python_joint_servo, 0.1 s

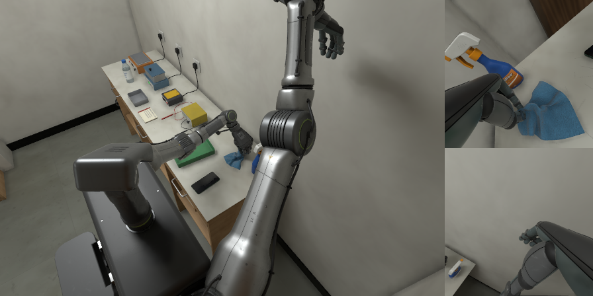R joints 120 -1 36 11 -113 33, 700 122 1627, 0 0 -100, 100 0 0, 114, tips 18 -13 147, 25 124 148, 5 125 149, -15 125 145, -33 123 122. L joints 36 33 51 66 -87 -97, 699 431 888, 13 2 -99, -10 99 1, 0, tips 18 -47 148, 19 -65 150, 7 -52 87, -12 -48 77, -25 -46 70. Torso joints 878. Camera 76 -340 2038, 35 57 -74, 83 -56 -3
right.servo_j([2.087, -0.011, 0.637, 0.196, -1.980, 0.576])
right.gripper.move(0.114)
right.move_thumb(0.018, -0.013, 0.147)
right.move_index(0.025, 0.124, 0.148)
right.move_middle(0.005, 0.125, 0.149)
right.move_ring(-0.015, 0.125, 0.145)
right.move_little(-0.033, 0.123, 0.122)
left.servo_j([0.628, 0.570, 0.890, 1.160, -1.512, -1.699])
left.gripper.move(0.000)
left.move_thumb(0.018, -0.047, 0.148)
left.move_index(0.019, -0.065, 0.150)
left.move_middle(0.007, -0.052, 0.087)
left.move_ring(-0.012, -0.048, 0.077)
left.move_little(-0.025, -0.046, 0.070)
torso.move(0.878)

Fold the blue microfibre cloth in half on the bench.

right.servo_j([2.087, -0.011, 0.635, 0.196, -1.979, 0.576])
left.servo_j([0.625, 0.578, 0.916, 1.166, -1.515, -1.644])
left.move_thumb(0.018, -0.049, 0.147)
left.move_index(0.019, -0.064, 0.149)
left.move_middle(0.007, -0.052, 0.086)
